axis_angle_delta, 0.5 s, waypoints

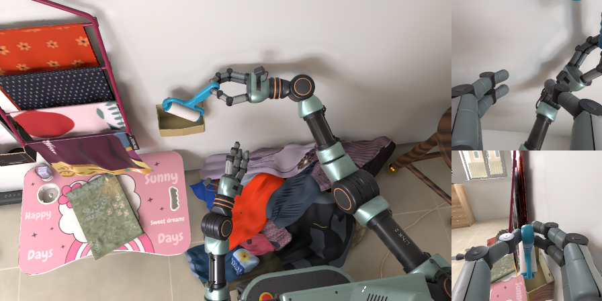R 685 224 763, 15 99 -2, 99 -15 -3, 9, tips 0 -12 144, 12 13 146, -12 14 146. L 561 166 593, 90 -42 16, -1 34 94, 49, tips 0 34 145, 12 -33 147, -12 -33 146. Camera 89 309 1694, 40 -8 -91, -14 -99 3

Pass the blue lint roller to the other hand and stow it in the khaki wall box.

right position: 1.0 0.8 -4.6; rotation: -0.68 -0.25 -0.69 0.7; gripper: 0.0; thumb: 0.0 2.2 -1.1; index: 0.0 -1.9 -0.9; middle: 0.0 -1.9 -0.9
left position: 0.0 0.0 0.0; thumb: 0.0 0.1 0.0; index: 0.0 0.0 0.0; middle: 0.0 0.0 0.0
